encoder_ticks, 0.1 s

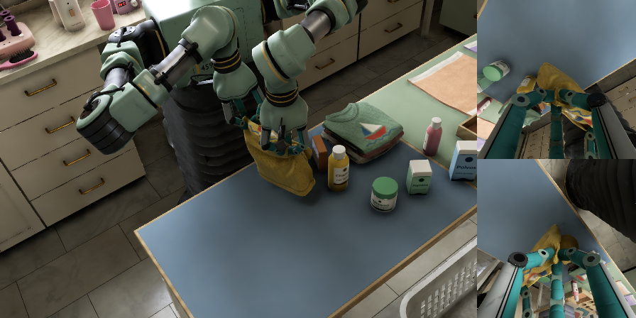R joints 97 25 -64 120 -124 131 114, 387 -59 1030, 9 13 -99, -45 89 8, 6, tips 0 -12 146, 8 5 144, -10 6 145. L joints 114 0 -101 63 -101 121 -72, 513 -30 1030, -10 6 -99, -6 -100 -6, 6, tips 0 13 145, 8 -5 143, -10 -6 144. Torso joints 276. Base. Camera 1143 -354 1704, -68 23 -70, 43 89 -12
3153,2331,1315,3412,640,3543,3343,6,0,-12,146,8,5,144,-10,6,145,3349,2047,898,2770,894,3419,1223,6,0,13,145,8,-5,143,-10,-6,144,276,0,0,2048

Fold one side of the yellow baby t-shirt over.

3154,2332,1316,3411,642,3543,3339,0,0,-5,142,2,2,140,-3,2,141,3349,2048,898,2770,894,3420,1225,0,0,-2,136,-8,4,133,8,5,131,276,0,0,2048
